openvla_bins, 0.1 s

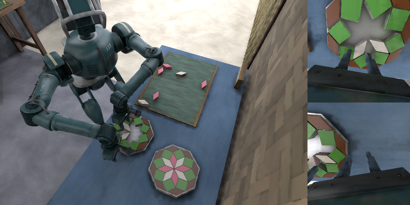R -176 243 865, 0 60 80, -19 79 -59, 41. L -152 111 977, 0 60 80, -50 70 -52, 41. Base. Camera 902, 0 -60 -80

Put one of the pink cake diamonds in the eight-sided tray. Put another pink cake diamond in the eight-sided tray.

125 140 119 128 128 128 95 118 120 131 128 142 146 94 128 128 128
